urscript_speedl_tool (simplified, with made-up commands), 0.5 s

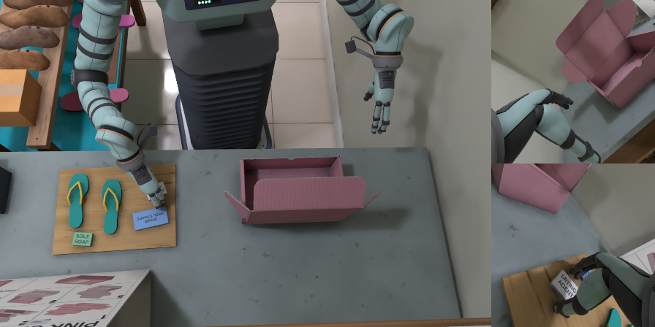R -196 960 268, 0 100 -1, 48 -1 -87, 52, tips 12 7 105, 18 71 105, 3 72 105. L 335 820 428, 2 98 -21, -6 21 98, 81, tips 13 11 103, 18 -89 104, 4 -90 105. Base. Camera 981, 3 94 34, 100 -4 0

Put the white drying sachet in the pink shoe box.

right: speedl(in_tool([0.001, 0.000, 0.001, 0.00, 0.00, 0.00]), a=5)
right: rq_move(167)
right: set_thumb([0.000, 0.022, 0.001])
right: set_index([0.000, -0.028, 0.000])
right: set_middle([0.000, -0.026, 0.000])
left: speedl(in_tool([0.000, 0.000, 0.000, 0.00, 0.00, 0.00]), a=5)
left: rq_move(0)
left: set_thumb([0.000, 0.000, 0.000])
left: set_index([0.000, 0.000, 0.000])
left: set_middle([0.000, 0.000, 0.000])
set_base([0.000, 0.000, 0.000])
